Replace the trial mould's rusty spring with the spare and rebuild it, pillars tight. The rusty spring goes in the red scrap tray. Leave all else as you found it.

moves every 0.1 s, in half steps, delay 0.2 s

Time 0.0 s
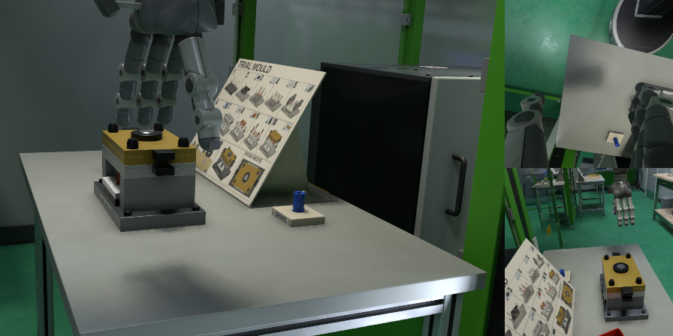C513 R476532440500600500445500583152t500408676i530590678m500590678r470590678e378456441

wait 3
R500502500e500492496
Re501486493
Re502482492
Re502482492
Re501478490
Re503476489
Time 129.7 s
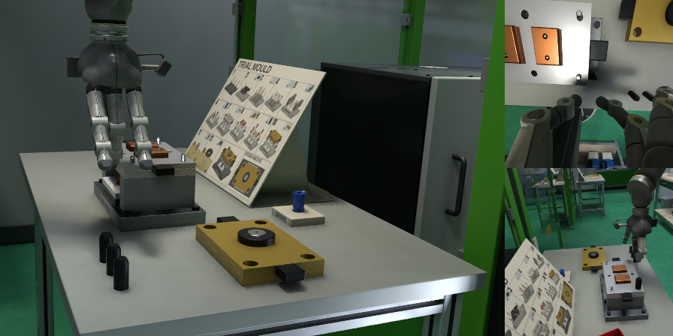C513 R443552499500600500516500401025t500475675i530620661m500523678r470624658e385404509

R487476562501586502500
R489476559500584500500i500504496
R490478560500584500500i500503497
R488478561500584500500i500503497
R488476561500584500500
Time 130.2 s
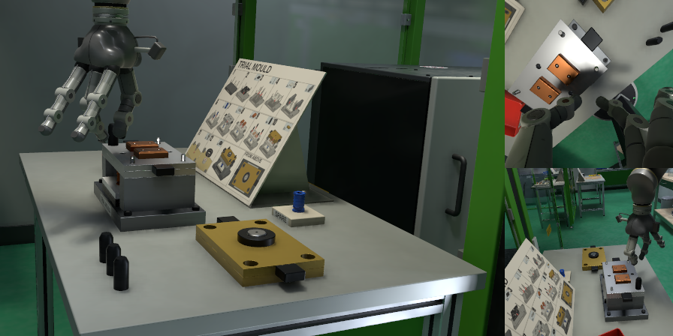C513 R439546515500600500445500417025t500475676i530620661m500523678r470625657e376402520

R488478561500584500500i500503497
R488480561501584502500i500503497
R488488564501576502500i500503497
R487500567500564500500i500503497e478510551
R488518552500542500500e488520561
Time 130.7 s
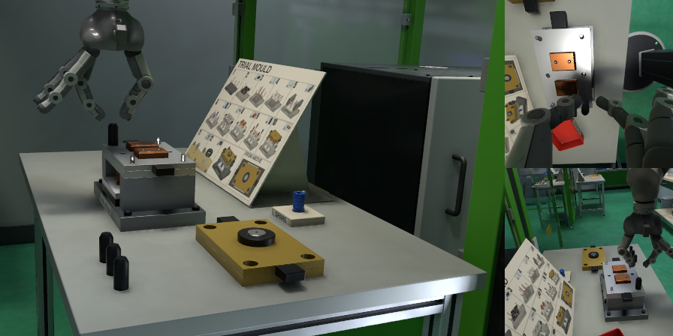C513 R436541534500600500401500487025t500475676i530617664m500523678r470625657e367401530

R493538529500518500500e504528557
R499544507500504500500e515528544
R502534499e515522531
R499520498i500506495e510512517
R499508498
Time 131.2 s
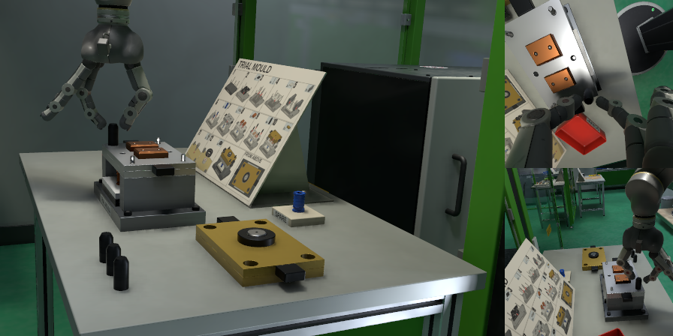C513 R435550540500600500400500501025t500475676i530616665m500523678r470625657e367408544

hold
Ri500505496
R500500500i500505496
Ri500505496
Ri500504496
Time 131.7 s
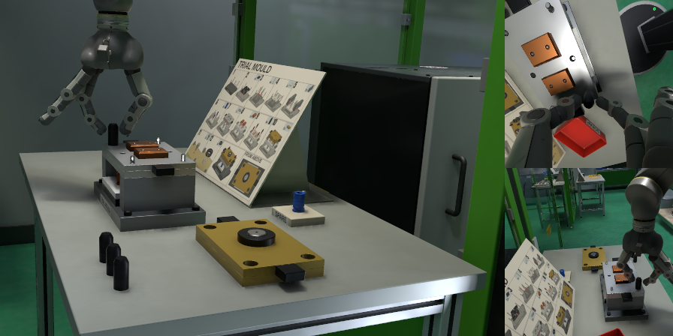C513 R435550540500600500400500501025t500475675i530621661m500523678r470625657e368408545

hold
hold
Rt500504500m500495500
Re495504507
R500500500500498500500t500504500m500495500
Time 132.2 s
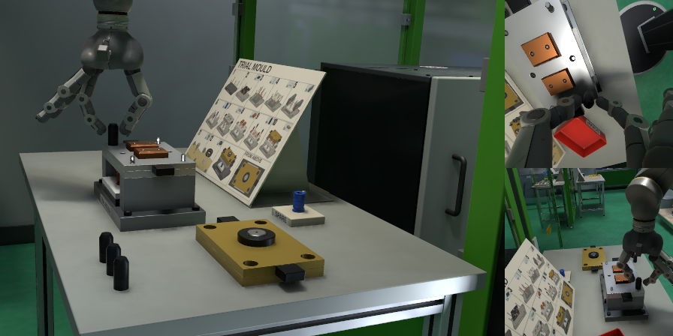C513 R435550540500600500400500501023t500476675i530624657m500522678r470625657e368408545

R501500502500496500500t500504500m500495500
R500500500500484500500t500504498i500499501m500492497r500499501
R500500500500466500500t500516493i500495505m500474488r500496504
R500500500500432500500t500526487i500493506m500460476r500493506
R500498500500402500500t500529485i500493506m500456473r500491507
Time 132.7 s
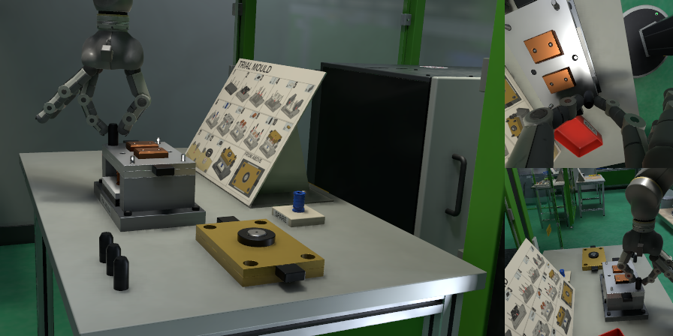C513 R435551539500600500401500487015t500479675i530624658m500517678r470624658e368408544

R500498500500392500500t500529486i500492506r500491507
R498498501500390500500i500492506m500457474r500494504
R498496501500390500500i500492506r500497502
R498496501501390502500i500492505
R498498501501390502500i500492505r500502499
